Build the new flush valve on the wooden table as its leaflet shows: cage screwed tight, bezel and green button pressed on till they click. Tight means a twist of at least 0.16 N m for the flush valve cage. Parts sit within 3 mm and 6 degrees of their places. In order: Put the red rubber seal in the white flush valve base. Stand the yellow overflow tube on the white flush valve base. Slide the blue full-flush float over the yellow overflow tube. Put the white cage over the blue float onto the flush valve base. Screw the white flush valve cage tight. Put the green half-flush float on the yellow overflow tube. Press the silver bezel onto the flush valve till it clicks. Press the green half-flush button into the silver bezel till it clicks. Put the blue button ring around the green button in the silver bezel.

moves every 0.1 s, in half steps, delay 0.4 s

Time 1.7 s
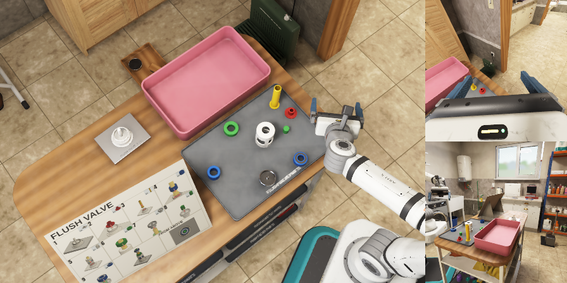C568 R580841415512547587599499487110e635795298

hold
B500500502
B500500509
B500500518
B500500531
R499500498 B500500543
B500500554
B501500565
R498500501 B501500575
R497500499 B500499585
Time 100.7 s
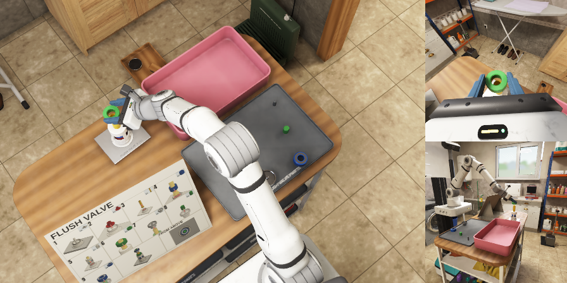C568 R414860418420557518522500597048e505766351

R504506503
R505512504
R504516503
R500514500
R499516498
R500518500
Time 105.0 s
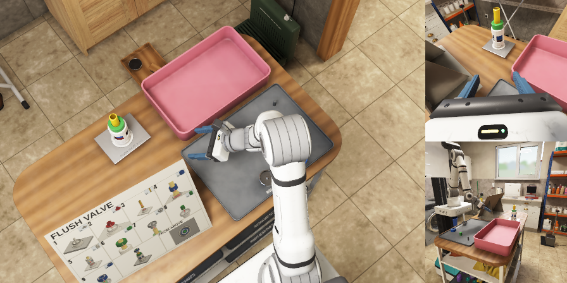C568 R479878399421559517521500598076e532759353

R597532469499498498503
R595534470
R593536469499500498503
R591538470
R580536476
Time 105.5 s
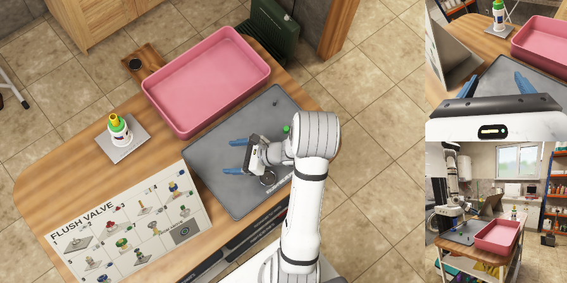C568 R506886391422560517521500598085e548760357

R563532481499498498500
R541526486
R523520492
R512514498
R504510500
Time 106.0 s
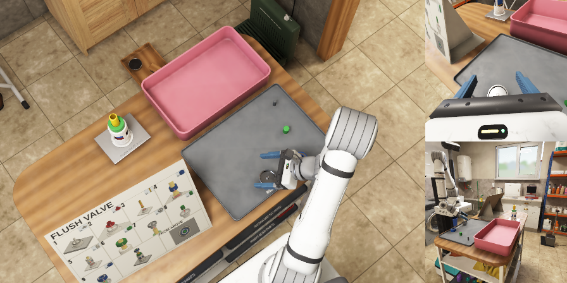C568 R529895384422560517521500598088e569767361

hold
R500502500
hold
hold
hold
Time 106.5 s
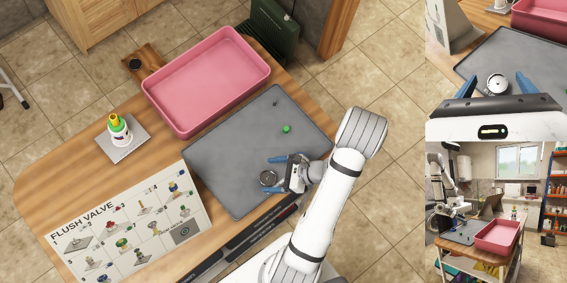C568 R534899382422561516520500598088e576771363

R500502500500500500496
R500506500
R500510500500500500490
R498512501
R498510501
R498510501500500500493
R498512501
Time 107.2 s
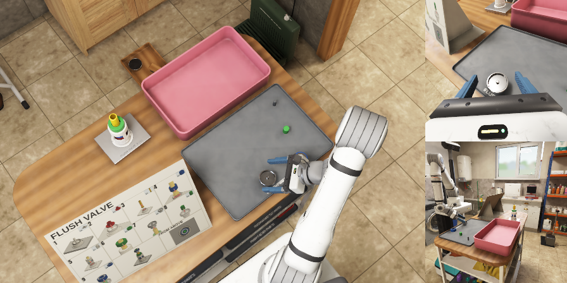C568 R534900382422561516520500598080e576772363

R498512501
R498510501500500500496
R497510499
R496510500
R497508502
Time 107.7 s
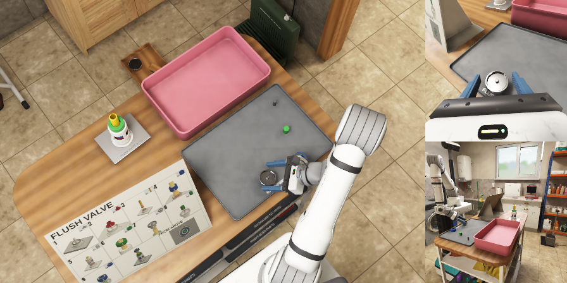C568 R534903382422561516520500598071e577775366

hold
hold
hold
R500500500500500500460
R500500500500500500460
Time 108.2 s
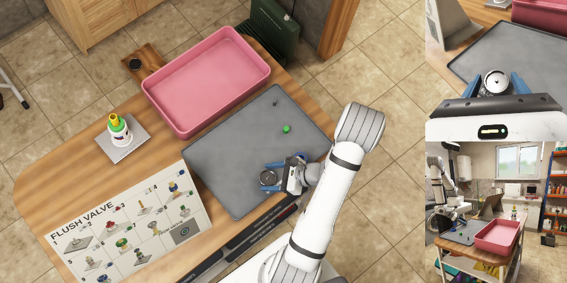C568 R533906383422561516520500598067e577778368

R500500500500500500460
R500500500500500500460
R500500500500500500490
R500500500500500500490
R500494500500500500490
R500484500
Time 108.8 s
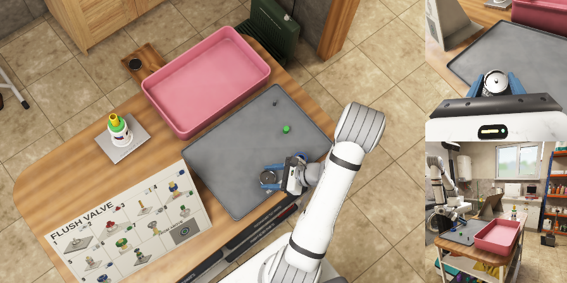C568 R533906383422561516520500598053e577778369

R493470504
R476456511
R455448523
R437448535
R424450545500502500500
R419454548
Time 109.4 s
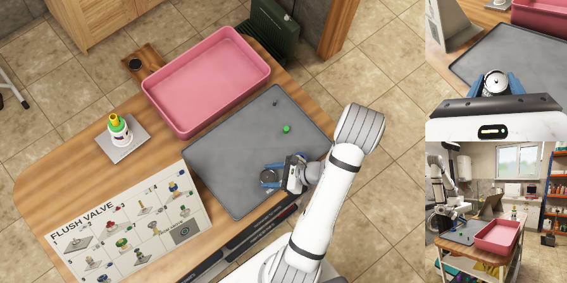C568 R532903383422561516520500598052e575775366

R416458547
R414460548
R414462548
R413464549
R413466549500502500500
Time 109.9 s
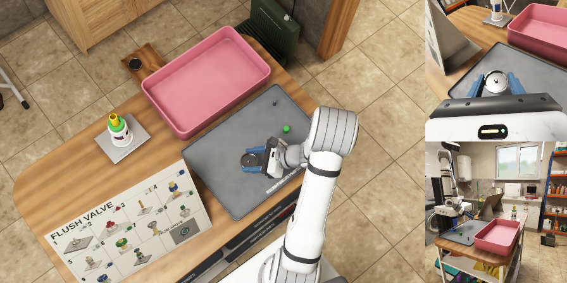C568 R515889392423561516521501598052e557763360

R412466547
R412468547
R411468545
R410470544502502499500
R409470542
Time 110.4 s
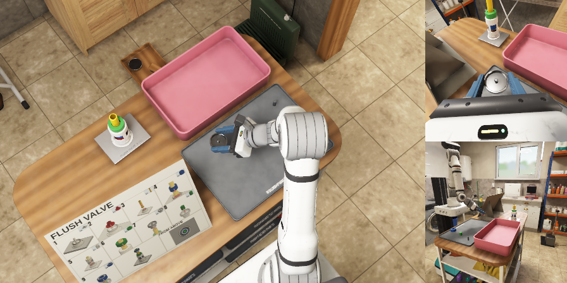C568 R491879405423561516521501598052e540759356

R408468540
R407470538501502502500
R405470535
R404470529
R403470522
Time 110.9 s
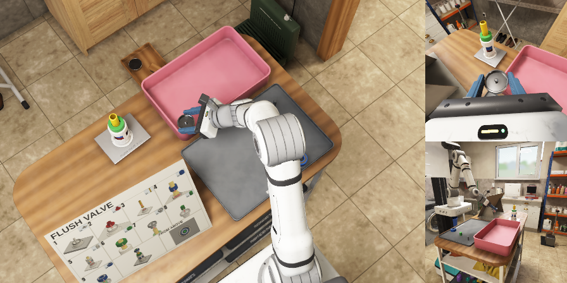C568 R466870416423562517521500598052e528760354

R401470516
R402472505500502500500
R406476488
R417482475
R438492471
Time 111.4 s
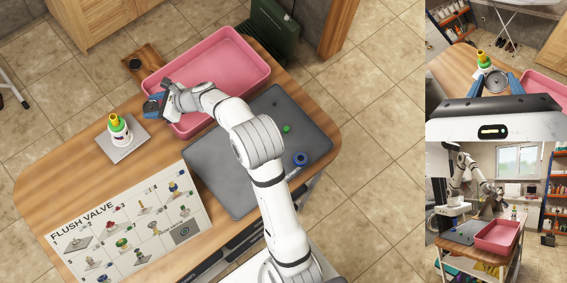C568 R440862424423561517522500598052e517763354

R460502474
R478506485
R486506492
R492504498
R497502499
